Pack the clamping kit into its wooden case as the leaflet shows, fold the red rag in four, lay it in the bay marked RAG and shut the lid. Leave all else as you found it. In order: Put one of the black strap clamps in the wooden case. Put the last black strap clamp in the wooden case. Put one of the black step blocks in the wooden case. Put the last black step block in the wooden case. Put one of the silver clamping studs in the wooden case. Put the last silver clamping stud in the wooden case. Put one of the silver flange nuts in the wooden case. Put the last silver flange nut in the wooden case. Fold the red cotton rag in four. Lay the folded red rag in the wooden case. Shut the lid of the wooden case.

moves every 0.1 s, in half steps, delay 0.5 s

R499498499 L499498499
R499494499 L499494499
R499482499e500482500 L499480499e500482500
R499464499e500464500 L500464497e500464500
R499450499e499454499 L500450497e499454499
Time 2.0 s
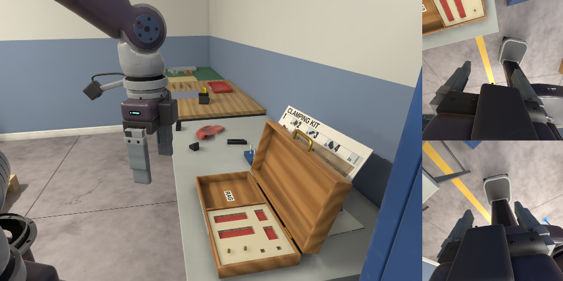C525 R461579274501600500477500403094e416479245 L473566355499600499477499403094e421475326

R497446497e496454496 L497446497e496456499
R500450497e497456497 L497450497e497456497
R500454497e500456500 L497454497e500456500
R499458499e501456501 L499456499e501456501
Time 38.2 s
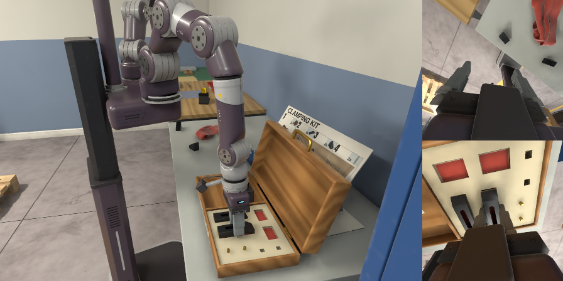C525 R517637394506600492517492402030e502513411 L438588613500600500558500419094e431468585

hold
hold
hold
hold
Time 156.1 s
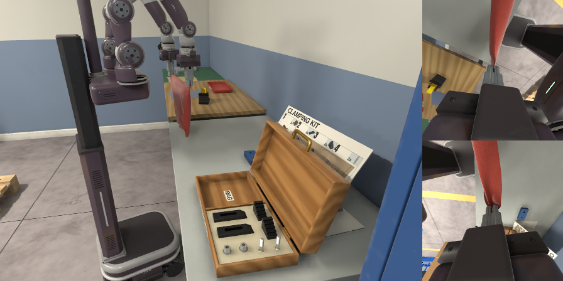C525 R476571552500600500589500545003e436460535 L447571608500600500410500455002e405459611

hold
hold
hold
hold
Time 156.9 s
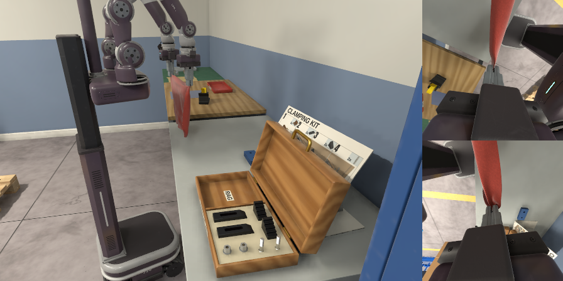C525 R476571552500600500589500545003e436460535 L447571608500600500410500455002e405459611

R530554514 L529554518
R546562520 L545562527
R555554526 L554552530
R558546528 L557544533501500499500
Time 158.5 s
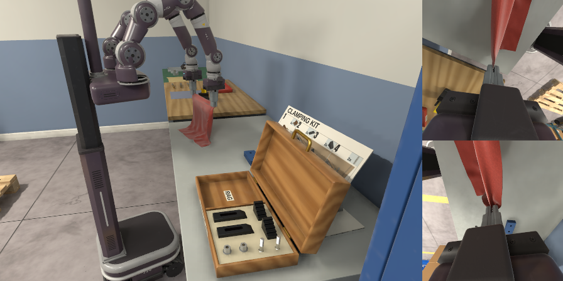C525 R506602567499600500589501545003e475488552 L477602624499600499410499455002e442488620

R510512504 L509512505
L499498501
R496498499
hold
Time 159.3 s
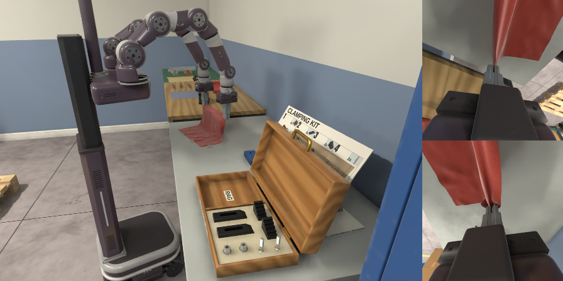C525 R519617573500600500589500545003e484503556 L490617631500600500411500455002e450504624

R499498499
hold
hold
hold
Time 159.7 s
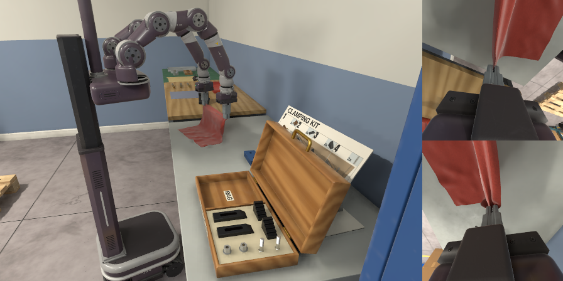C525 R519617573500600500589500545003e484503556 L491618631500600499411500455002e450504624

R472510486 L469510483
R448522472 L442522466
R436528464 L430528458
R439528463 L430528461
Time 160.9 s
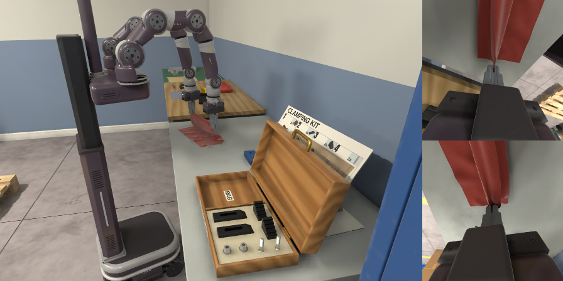C525 R501628562500600500589500547003e483505554 L469629618500600500411500454002e449505617

R474520487 L471520484500496500500
Re496506499 Le467510497
R497498500
Re489500498
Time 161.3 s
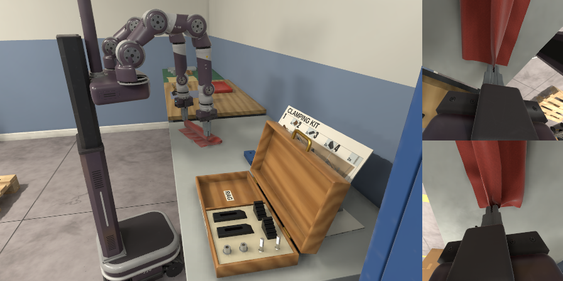C525 R493636557500600500586500551003e484511553 L459637612500600500414500449002e451510612

Re490502499
Re490500499
Re490500499
R500498500
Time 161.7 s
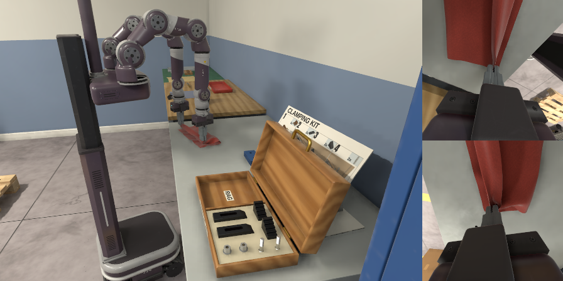C525 R490639556500600500585500552003e483513552 L456639610500600500415500448002e447513611

Re490502499 L499498501
Re490502499
Re490502499
Re490502499
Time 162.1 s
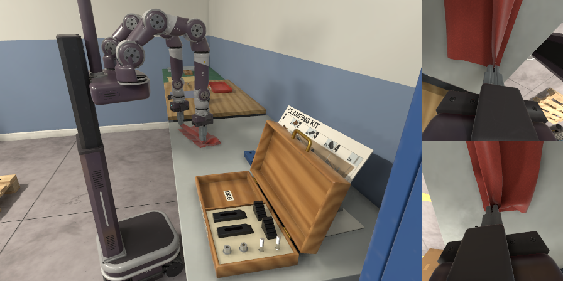C525 R490639556500600500585500552003e483513552 L456639610500600500415500448002e447513611

Re490502499
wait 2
R499498501500500500540 L497500500500500500540
R499498501500500500540e486504495 L497500500500500500540
R499500499500500500524 L499498499500500500524
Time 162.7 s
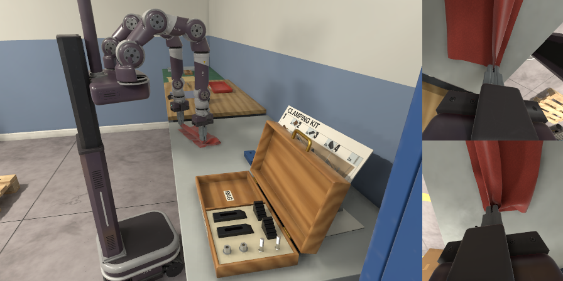C525 R490639556500600500585500552003e483513552 L456639611500600500415500448002e447513611

Re487504496
R496498499
hold
L499500501
R499498501
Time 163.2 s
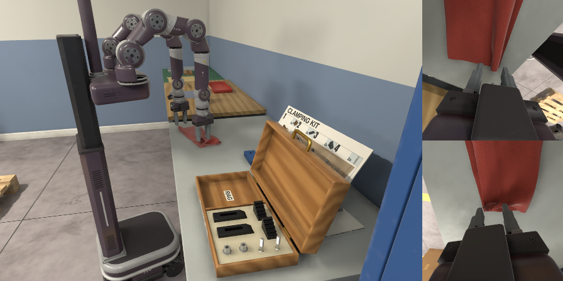C525 R490639556500600500585500552045e482514552 L456639610499600500415500448045e447513611

hold
L497498500
hold
hold
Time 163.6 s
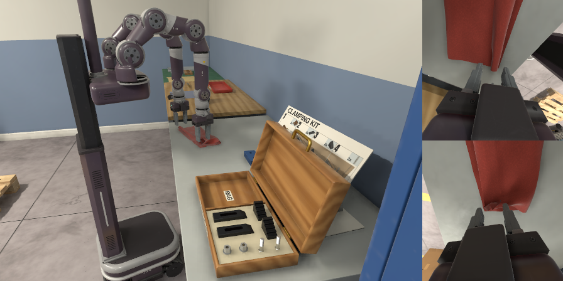C525 R490639555500600500585500552045e482514552 L456639610499600500415500448045e447513611

hold
hold
hold
R497498500
Re492500500
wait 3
R497468503500500500503 L496456504e473460506
R495438509500502500500 L491416513500496500500
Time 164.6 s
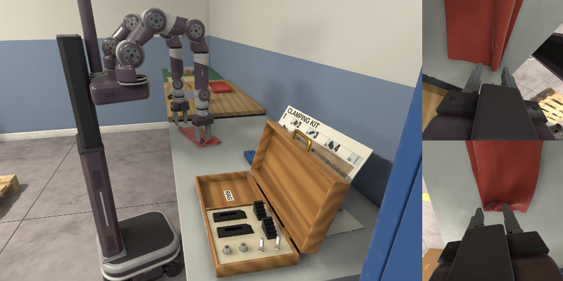C525 R490639556500600500585500552045e481514552 L456639610499600500415499448045e447513611

R488438522500512500494e466446507 L474414538500478500500
R482458538500526500500 L455438567500460500500
R480476552499538501500 L448456588500450500500
R478486561499544501500 L445462596499446501500
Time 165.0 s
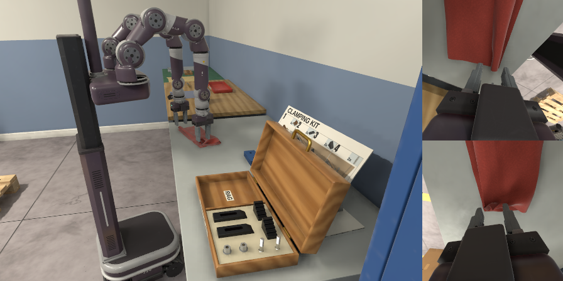C525 R490639556500600500585500552045e481512552 L456639611499600500415499448045e445510611

R475496566500548500500e471498547 L443464596499446501500
R472500569500550500500e468504547 L440462597500446500500
R471500568500550500500e467510546 L435462595501446501500
R471500568500550500500 L435464595501444501500
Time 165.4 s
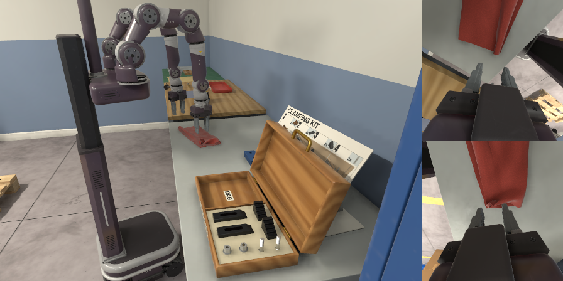C525 R487628561500600500591499541042e474503556 L450623620500600500426500433045e437496621

R472502569500550500500 L437466594501444501500
R472502569500550500500 L438464592501446501500
R472500569501550499500 L434460588501446501500
R472500569503550500500 L428458580500446503500
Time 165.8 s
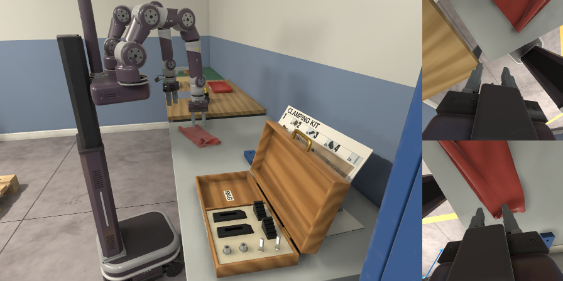C525 R483627575500600499600500507042e468503566 L440615640501600499457499410045e425489636

R472500569503550500500 L419454569500450503500
R472502567501550501500 L414450560501452501500
R474502568500550500500 L409448553501454501500
R474502568500550500500 L408446549502454504500
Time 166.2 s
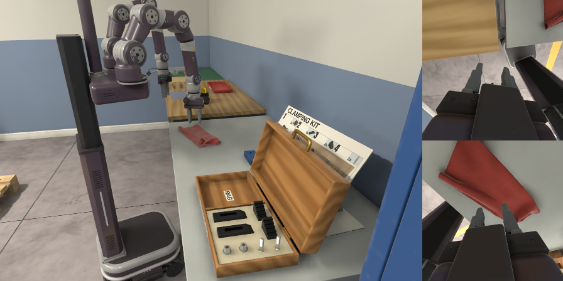C525 R477628590500600499596499471042e462505575 L428608659501600499495499400045e412482648

R475502566503550500500 L406446544502454504500
R476500562503546500500 L413450540500456503500
R484500539503528500500 L443468524500472503500
R494498516501512501500 L475486510
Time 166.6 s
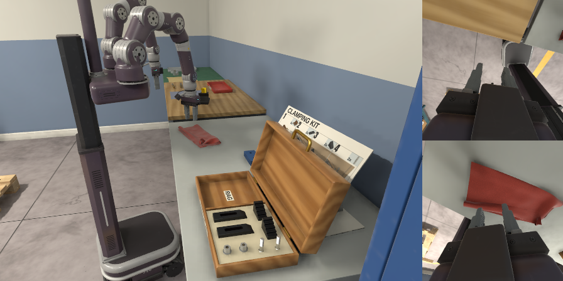C525 R471628606500600499576499435042e456508583 L409597675502600499534499406045e397475651

hold
hold
L498498496
R499498499501500499500
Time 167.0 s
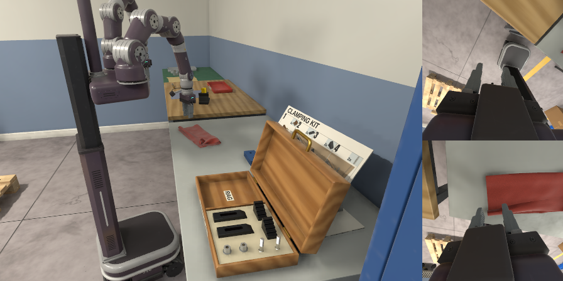C525 R466628618500600499554499416042e451511588 L394588682501600500558499418045e386470649

hold
hold
hold
hold
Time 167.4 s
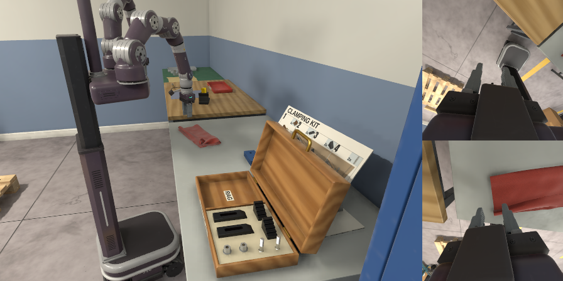C525 R466628619499600500552500415042e452511588 L393588683500600500559500419045e386470649

R500500494 L500496494
R501500493 L500496494
hold
hold
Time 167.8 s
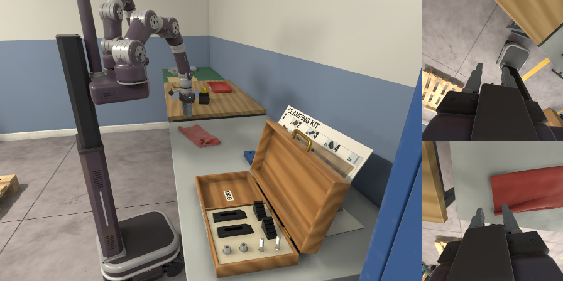C525 R466628619500600500552500415042e451511588 L393588683500600500559500420045e386470649

hold
R507498471500482500493 L529516467500520500490
R514498443500462500500 L560536436500542500500
R520500427500454500500 L575544420500552500500
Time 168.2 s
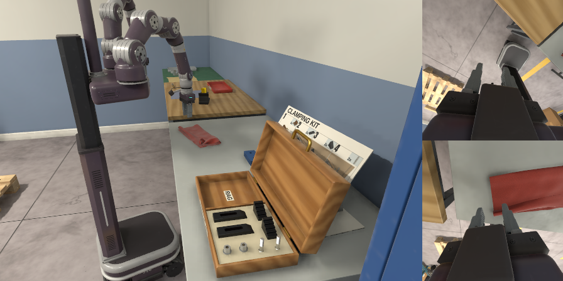C525 R466629618500600500552500415042e452511588 L393587683500600500559500420045e386470649

R520500427500454500500 L575542417501552499500
R520498430500454500500 L574544418500552497500
R519498431500454500500 L572544420500552497500
R519500431499454501500 L572544420499554499500
R519500431500454500500 L574542418499554499500
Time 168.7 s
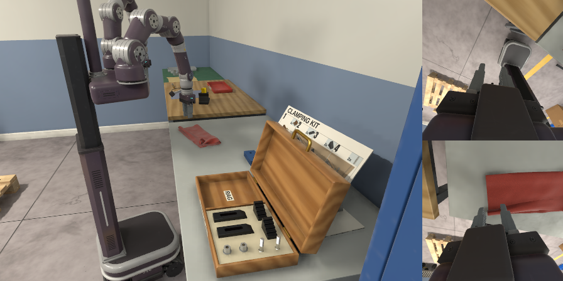C525 R468629611500600500566500425035e455509584 L400593675499600500543500410035e393472648

R518502430500454500500 L574544418499552499500
R518502430499454499500 L574544418500552497500
R520504430499452499500 L574544418500552497500
R519504431500452500500 L574542418501552499500
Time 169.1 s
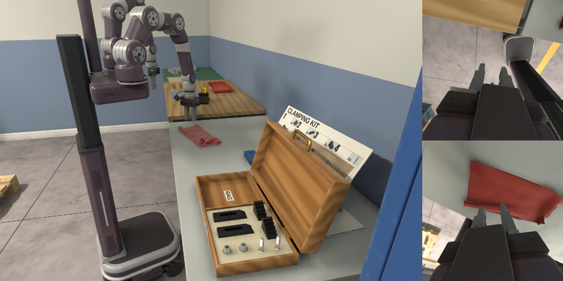C525 R473629597500600500587500451035e460507577 L416602659499600500507500400035e408478645

R518506430500454500500 L571544419501554499500
R519508431500454500500 L568548416501554499500
R519510431500454500500 L559550413501552499500
R521510432500454500500 L552554412499552499500
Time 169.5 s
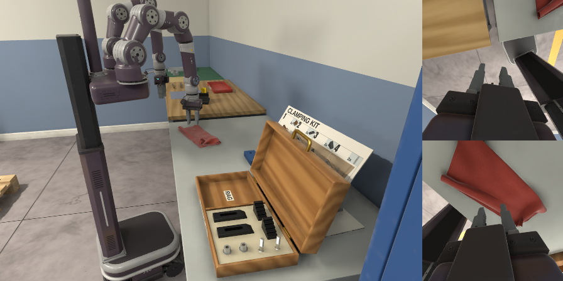C525 R477629582500600500599500483035e466505569 L430612643499600500470500405035e424487637

R521508435500454500500 L547556413500552497500
R520508440500458500500 L543554417500548497500
R514504461499472499500 L527534446500532497500
R506500484 L507514477499514499500e503518484
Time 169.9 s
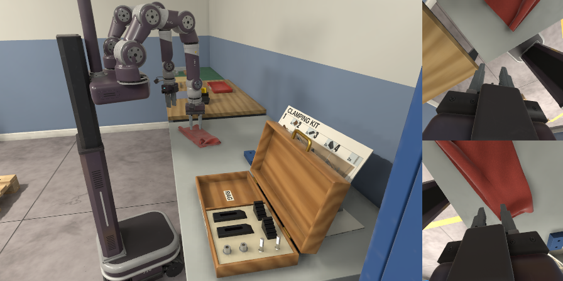C525 R481631568500600500599500517035e474506561 L445622627499600500436499423035e436497622

Le499506499
hold
hold
hold
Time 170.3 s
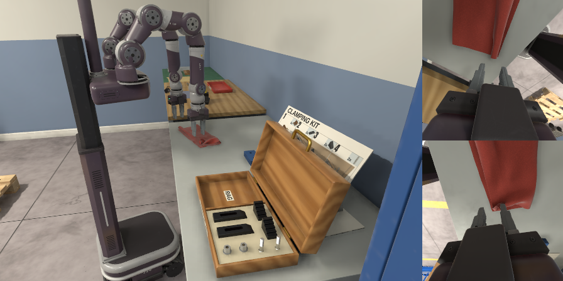C525 R485634555499600501589500546035e478508551 L455633610499600501414500449035e443508610

hold
hold
R496498502
R496498504 L497498503
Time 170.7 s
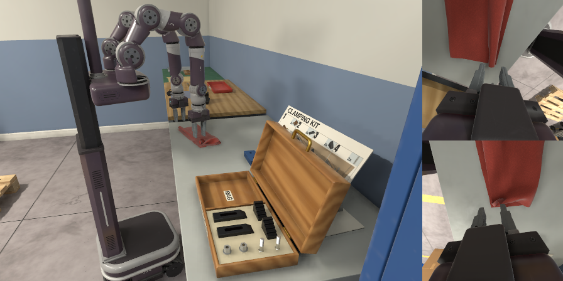C525 R486633554500600500587500548035e477508550 L455634609499600500413500452035e443508610

hold
hold
L497500500
hold
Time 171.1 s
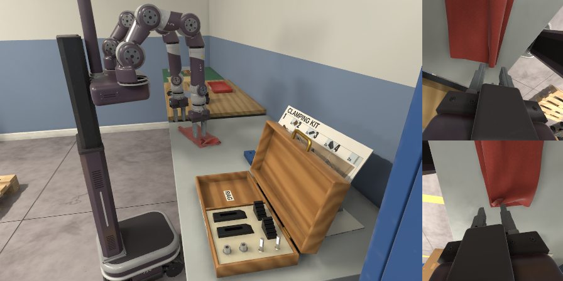C525 R486634554500600500588500548035e477508550 L455634609499600500413499452035e443508610

R499504486 L487506494
R501514463 L468518482
R502522453 L459528477
R501528457 L463534478
R500532473 L475536486
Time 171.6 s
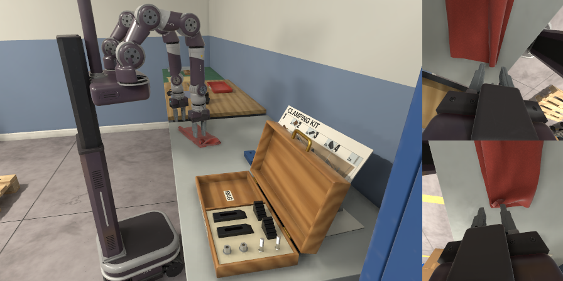C525 R486634555500600500588500548035e477508551 L455634609499600500413499452035e443508610

R498536487 L483536492
R497528503 L497530500
R497514519 L512516508
R496504531 L522504514
